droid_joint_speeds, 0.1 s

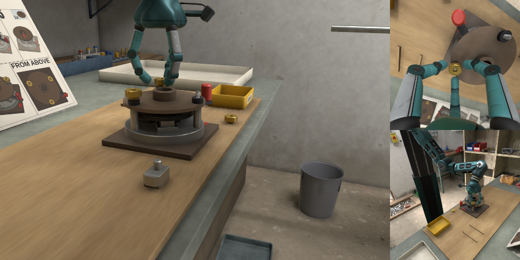R joints -36 31 68 -40 -111 -79, 476 210 119, 0 0 -100, -24 97 0, 38, tips 0 -27 153, 24 14 153, -24 14 153. Torso joints 842. Base. Camera 21 681 237, 58 -74 -34, -78 -62 2

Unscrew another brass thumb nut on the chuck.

[0.00, 0.01, -0.03, 0.01, 0.02, 0.01, 0.74, 0.000, 0.000, 0.000, 0.000, 0.000, 0.000, 0.000, 0.000, 0.000, 0.000, 0.000, 0.000, 0.00]
